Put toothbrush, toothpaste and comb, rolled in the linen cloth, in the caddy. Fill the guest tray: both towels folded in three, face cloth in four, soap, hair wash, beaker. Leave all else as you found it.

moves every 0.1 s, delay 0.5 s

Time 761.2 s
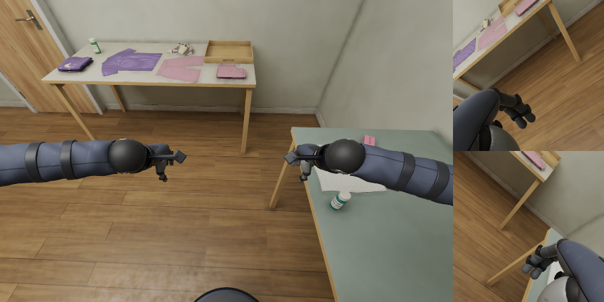C548 R558624347500600500499500600047t515516624i524578625m506578625r490540566l479539560e629568283 L453624346500600500503500400047t515484625i524422625m506422626r490460566l478461560e380556290 E500549

B575500500
B574500500
B573500501
B572500501
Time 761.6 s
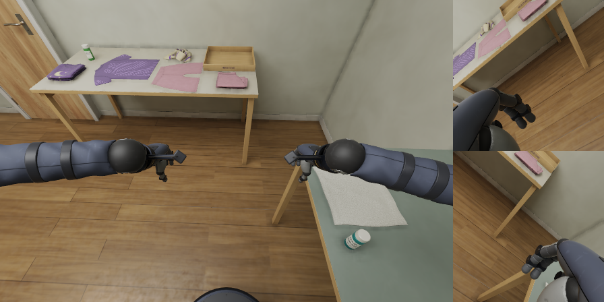C548 R558624347500600500499500600047t515516624i524578625m506578625r490540566l479539560e629568282 L453624346500600500503500400047t515484625i524422625m506422626r490460566l478461560e380556290 E500549

B571500500
B569500500
B566500500
B564500500
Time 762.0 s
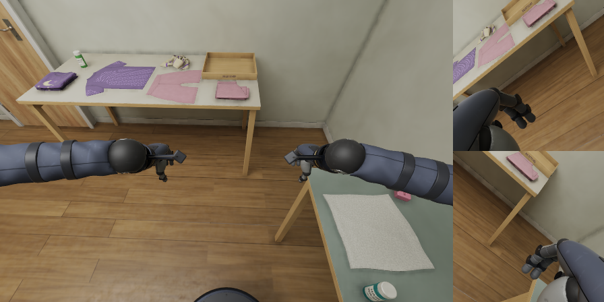C548 R558624347500600499499501600047t515516624i524578625m506578625r490540566l479539560e629568282 L453625346500600500503500400047t515484625i524422625m506422626r490460566l478461560e380556290 E500549

B561500500
B559500501
B556500501
B552500500
